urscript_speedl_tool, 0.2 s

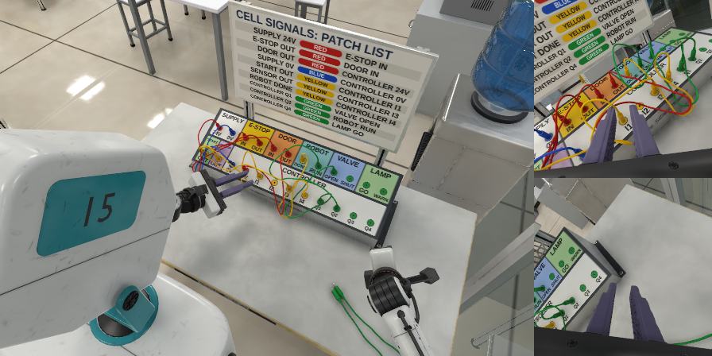R 303 839 391, 29 74 61, 18 59 -79, 23. L -60 850 666, 75 29 60, 51 33 -79, 23. Base. Camera 981, 0 79 62, 100 0 0

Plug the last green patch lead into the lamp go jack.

speedl(in_tool([-0.065, 0.036, -0.018, -0.22, -0.43, 0.93]), a=5) # right
rq_move(208) # right
speedl(in_tool([-0.091, -0.255, -0.106, 0.39, -0.21, 0.01]), a=5) # left
rq_move(209) # left
set_base([0.000, 0.000, 0.00])
